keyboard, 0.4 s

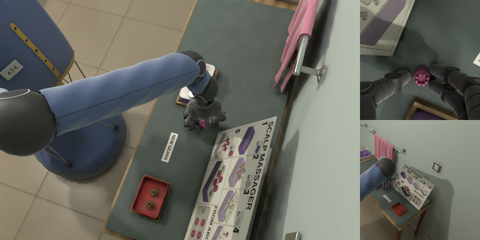R 26 1079 421, 0 100 0, -100 0 -5, 33, tips 0 -28 177, 15 27 178, -15 27 178. Camera 1114, -5 93 37, 100 5 0

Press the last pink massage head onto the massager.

> x13 thumb 0 7 0 index 0 -7 0 middle 0 -8 0
